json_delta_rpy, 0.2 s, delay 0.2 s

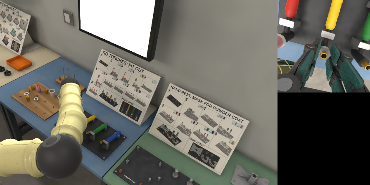R 564 -338 96, 0 0 -100, 0 -100 0, 21. Base. Camera 21 -1010 1026, 66 39 -64, 57 -81 10

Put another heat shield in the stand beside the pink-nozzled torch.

{"arm": {"position": {"x": -0.2, "y": 0.6, "z": 0.0}, "grip": 0.29}}
